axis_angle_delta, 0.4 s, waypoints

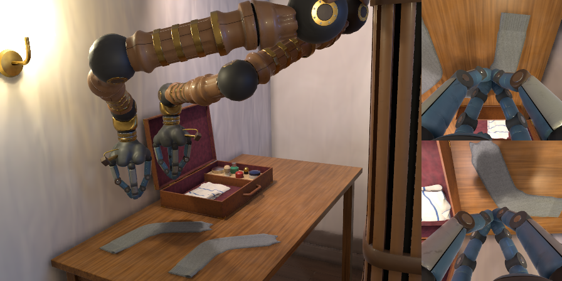R 658 -109 979, 1 3 -100, 80 60 2, 0, tips 0 -7 180, 11 1 181, -1 9 180, -12 0 179. L 707 76 969, -1 -4 -100, 80 59 -3, 0, tips 0 9 179, 10 -1 180, 0 -10 180, -10 -1 180. Base. Camera -98 1248 1484, 40 -89 -25, -92 -40 -5

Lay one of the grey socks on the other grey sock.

right position: 0.0 -0.1 0.0; rotation: 0.98 -0.22 0.03 0.1; thumb: 0.0 1.7 -1.0; index: -2.8 -0.1 -1.9; middle: 0.1 -2.5 -1.7; ring: 2.4 0.0 -1.6
left position: 0.0 -0.1 0.0; rotation: 0.96 -0.27 -0.11 0.1; thumb: 0.0 -1.7 -1.1; index: -2.7 0.0 -1.8; middle: 0.0 2.4 -1.6; ring: 2.6 0.0 -1.7
base: 0.8 4.1 0.0
